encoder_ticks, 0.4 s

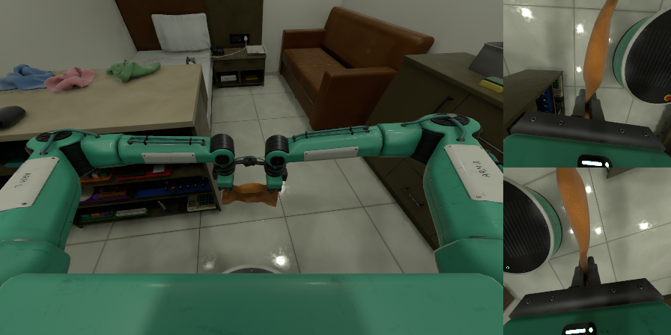R joints 86 30 -103 114 80 -77 -5, 479 -74 620, 0 0 -100, 100 0 0, 5. L joints 80 32 -96 114 77 -83 -8, 483 86 622, 0 0 -100, -100 1 0, 8. Torso joints 384. Base. Head 0 50. Camera 132 0 1171, 64 0 -77, 0 -100 0
3027,2387,870,3340,2960,1170,1997,5,2956,2415,956,3342,2926,1102,1961,8,384,0,0,2048,2048,2617

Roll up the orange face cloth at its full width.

3027,2386,868,3340,2958,1172,1998,0,2955,2415,953,3342,2924,1105,1962,4,397,0,0,2048,2048,2617
